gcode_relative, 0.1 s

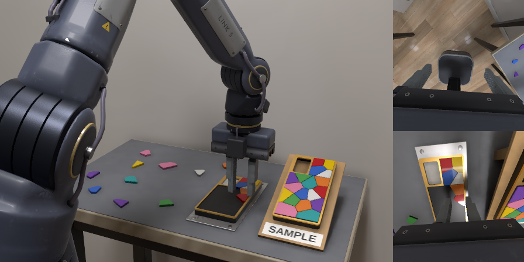R 230 -566 39, 0 0 -100, -72 -69 0, 28. L 446 -8 251, 0 0 -100, 0 -100 0, 110. Base. Camera -485 -191 437, 88 -35 -33, -37 -93 0

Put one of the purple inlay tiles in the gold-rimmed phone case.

T1 G91 G1 X11.9 Y13.0 Z5.3 A0.0 B0.0 C0.0 S31.9
